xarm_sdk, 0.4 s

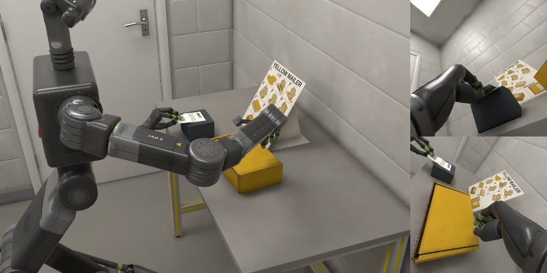R 591 -76 953, 7 19 -98, 36 91 20, 4, tips 15 37 124, 21 56 126, 4 56 125, -12 56 122, -28 58 109. L 386 304 888, 99 3 -14, -14 0 -99, 0, tips 15 -40 124, 21 -51 126, 4 -52 124, -12 -49 122, -28 -49 109. Base. Camera 24 -1335 1802, 24 82 -51, 96 -29 -3
right.set_servo_cartesian([591.3, -76.5, 952.5, 168.2, -0.4, 158.8])
right.set_gripper_position(31)
right.move_thumb(15.0, 37.5, 124.4)
right.move_index(20.9, 55.9, 125.8)
right.move_middle(3.9, 56.2, 124.9)
right.move_ring(-12.3, 56.5, 121.6)
right.move_little(-27.6, 58.2, 109.3)
left.set_servo_cartesian([385.9, 303.8, 887.9, -98.0, 0.2, -88.2])
left.set_gripper_position(0)
left.move_thumb(14.8, -40.5, 124.3)
left.move_index(20.8, -50.8, 125.8)
left.move_middle(4.1, -52.4, 124.4)
left.move_ring(-12.4, -49.0, 122.0)
left.move_little(-27.6, -48.9, 109.1)
base.move(0.0, 0.0, 0.0)

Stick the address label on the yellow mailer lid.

right.set_servo_cartesian([590.8, -76.6, 952.9, 168.2, -0.4, 158.8])
right.set_gripper_position(30)
right.move_thumb(15.1, 37.5, 124.4)
right.move_index(20.3, 55.7, 125.7)
right.move_middle(4.7, 56.0, 125.3)
right.move_ring(-12.3, 56.4, 121.6)
right.move_little(-27.5, 58.2, 109.3)
left.set_servo_cartesian([382.5, 302.0, 906.9, -97.9, 0.2, -88.2])
left.move_thumb(16.7, -51.6, 120.2)
left.move_index(20.4, -43.1, 123.2)
left.move_middle(4.1, -50.1, 123.6)
left.move_ring(-12.6, -47.3, 121.4)
left.move_little(-27.6, -48.9, 109.0)
base.move(0.0, 0.2, 0.0)
